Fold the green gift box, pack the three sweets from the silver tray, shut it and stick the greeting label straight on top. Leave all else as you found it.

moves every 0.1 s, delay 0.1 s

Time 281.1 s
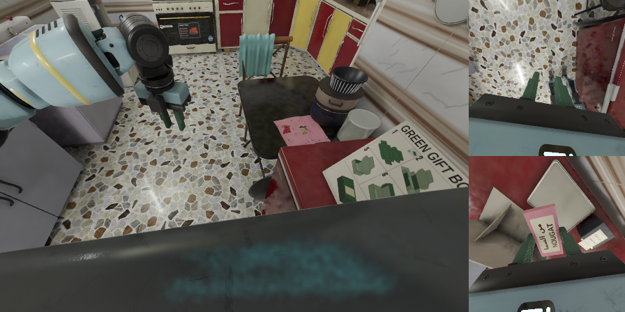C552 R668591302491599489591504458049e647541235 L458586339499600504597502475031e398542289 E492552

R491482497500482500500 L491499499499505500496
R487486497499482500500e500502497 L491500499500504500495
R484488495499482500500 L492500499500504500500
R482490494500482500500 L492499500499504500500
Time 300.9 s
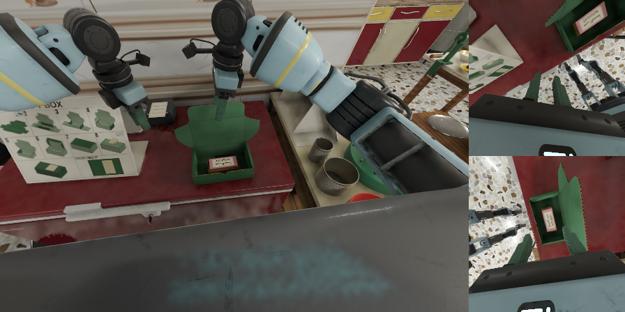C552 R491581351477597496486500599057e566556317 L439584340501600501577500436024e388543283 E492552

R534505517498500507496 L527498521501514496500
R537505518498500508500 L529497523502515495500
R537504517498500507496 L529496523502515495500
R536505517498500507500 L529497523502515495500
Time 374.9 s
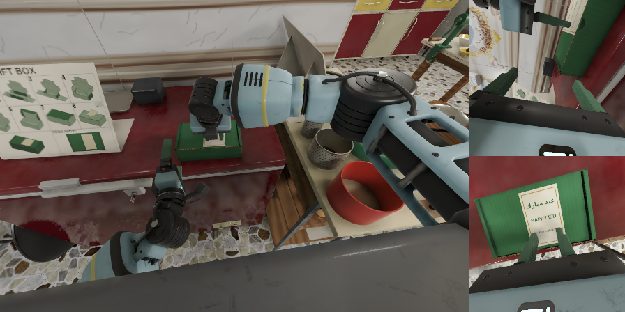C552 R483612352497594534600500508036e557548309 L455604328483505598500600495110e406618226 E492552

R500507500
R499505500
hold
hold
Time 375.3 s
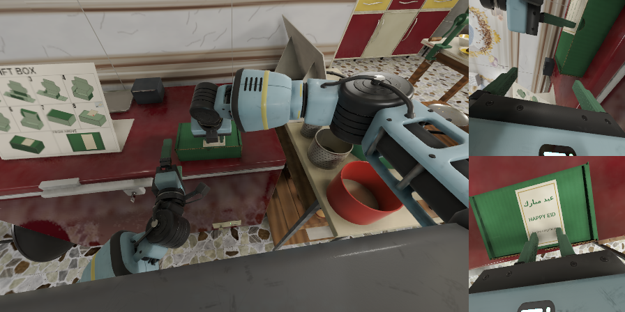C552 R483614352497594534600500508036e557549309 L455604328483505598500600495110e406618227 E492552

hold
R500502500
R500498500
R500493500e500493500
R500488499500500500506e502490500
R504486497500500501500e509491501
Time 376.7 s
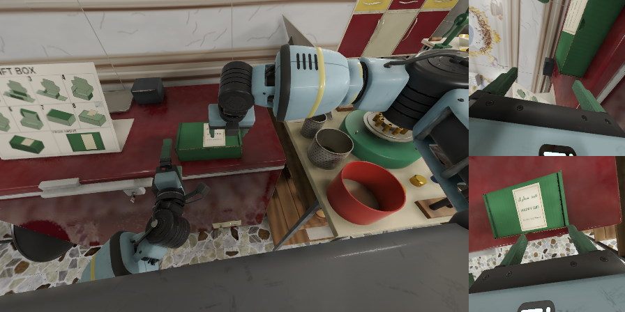C552 R497597343486593535599511512088e582539308 L455604328483505598500600495110e406618226 E492552

R521483487500498504511
R519484488500499504500
R516485490500499504504
R512488493500499503500
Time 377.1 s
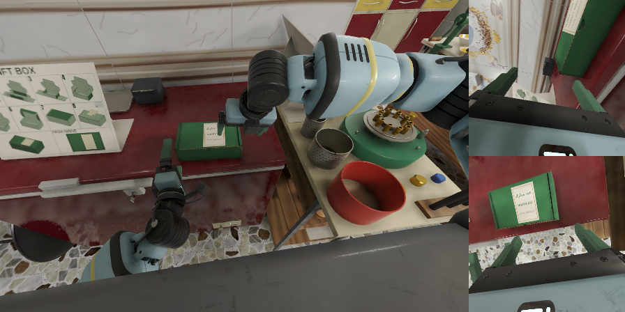C552 R506590337479591535597518514110e595537304 L455604328483505598500600495110e406618226 E492552

R508492495
R504496497e505495497
Re502496499
hold
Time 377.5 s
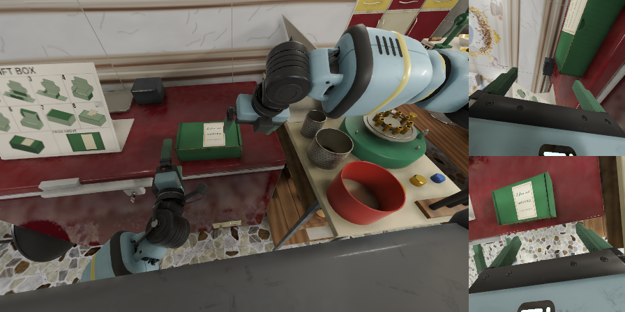C552 R509587335476591535597519515110e598536302 L455604328483504598500600495110e406618227 E492552

hold
hold
hold
L495498497
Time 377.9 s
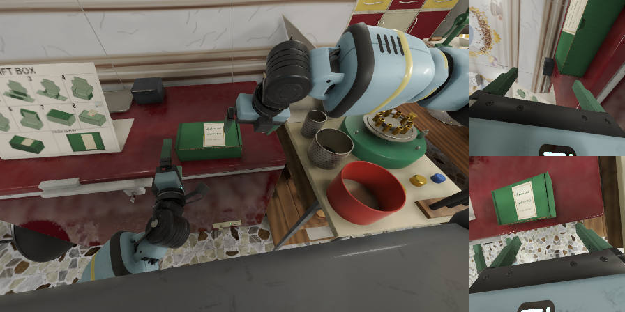C552 R509586335477591535597519515110e598536302 L455604328483505598500600495110e406618226 E492552

L488494495
L481491492
L477489489e476488491
L475487488
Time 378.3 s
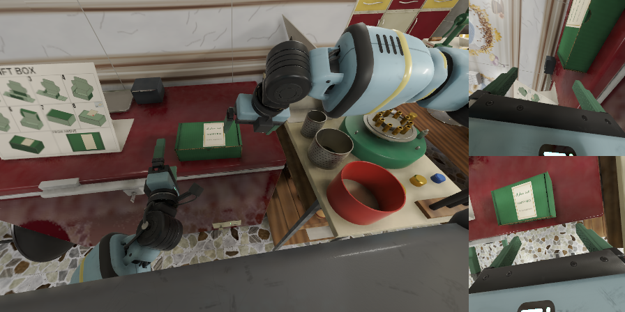C552 R509587335477591535597519515110e598536302 L449601325483505598500600495110e399615223 E492552

L475487488
L476488487
L476488487
L481490490
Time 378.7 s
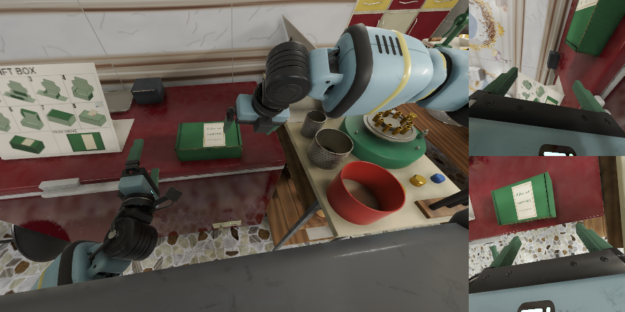C552 R509587335477591535597519515110e598536302 L438596319483505598500600495110e388608217 E492552

L488494494
L495497498
hold
L500500500
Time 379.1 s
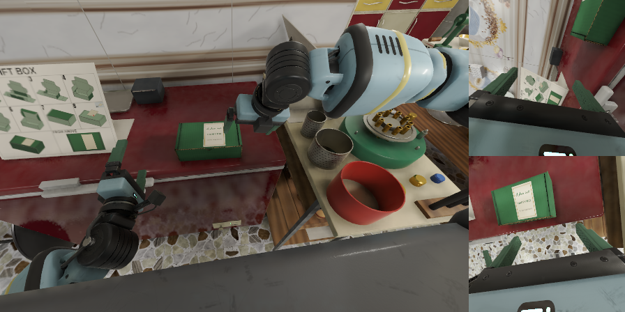C552 R509587335477591535597519515110e598536302 L434593317483505598500600495110e385606215 E492552

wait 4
L500500499
hold
hold
hold
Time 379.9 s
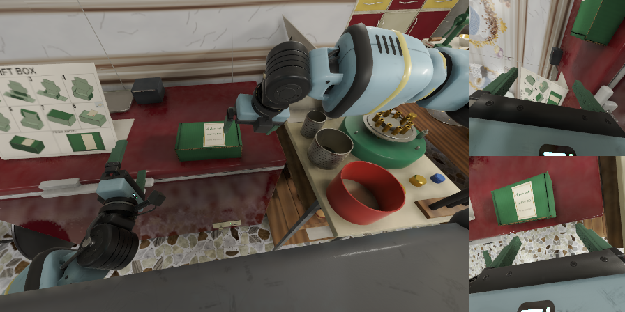C552 R509587335477591535597519515110e598536302 L434593317483505598500600495110e385606215 E492552

hold
hold
hold
hold
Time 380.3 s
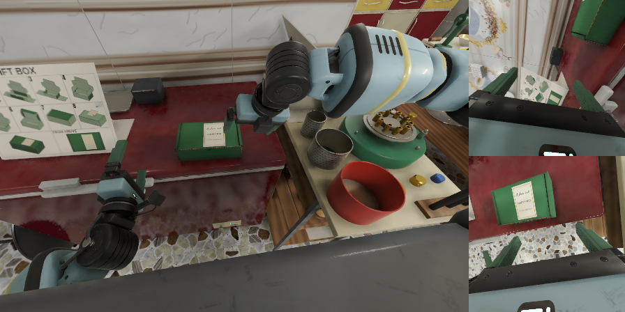C552 R509587335477591535597519515110e598536302 L434593317483505598500600495110e385606215 E492552

hold
hold
hold
hold
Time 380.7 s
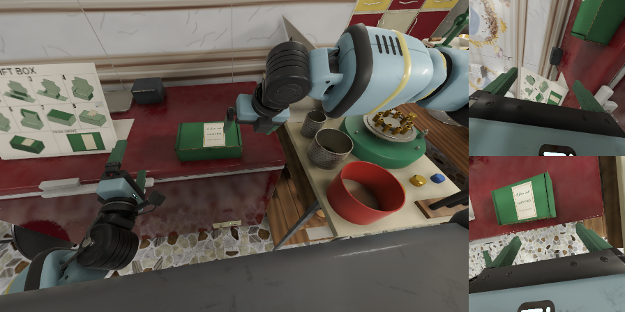C552 R509587335477591535597519515110e598536302 L434593317483505598500600495110e385606215 E492552

done
